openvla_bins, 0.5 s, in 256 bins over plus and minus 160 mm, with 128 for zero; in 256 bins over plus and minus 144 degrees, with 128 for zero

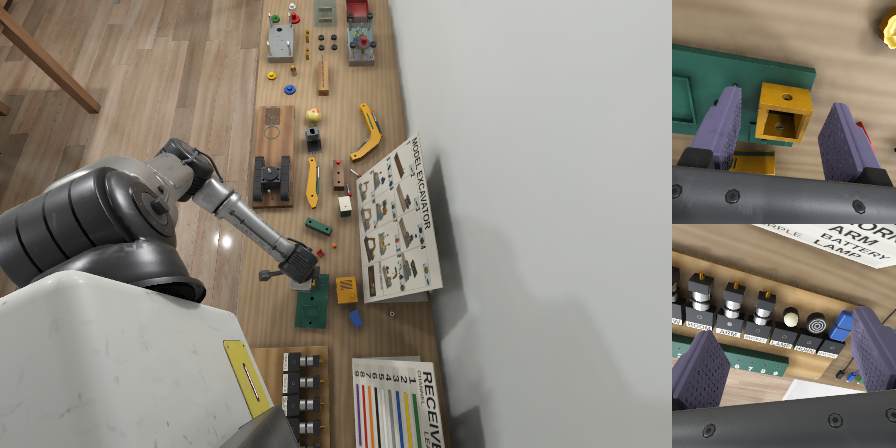R 30 555 565, -1 38 93, 50 80 -32, 94. L -92 158 890, 0 36 93, 5 -93 36, 61. Base. Head 61 69. Camera 938, 0 -36 -93

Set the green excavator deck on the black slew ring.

128 128 128 128 128 128 255 135 135 144 128 128 128 148 128 128 128 128 128
